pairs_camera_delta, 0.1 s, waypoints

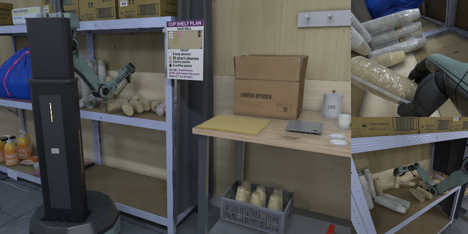R -427 -324 2672, 14 50 86, -71 -55 44, 56, tips 19 17 149, 27 94 150, 5 91 150, -16 87 145. Base. Camera 1326, -1 -97 -23

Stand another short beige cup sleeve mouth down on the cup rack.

position x=-45 y=-9 z=+37 rotation rx=+9.7 ry=-15.2 rz=-18.9 grip=-14 thumb thumb_x=+1 thumb_y=+42 thumb_z=-11 index index_x=+0 index_y=-25 index_z=-5 middle middle_x=+1 middle_y=-13 middle_z=-3 ring ring_x=+0 ring_y=-4 ring_z=-1 | base forward=+1 left=+0 turn_left=+0.1
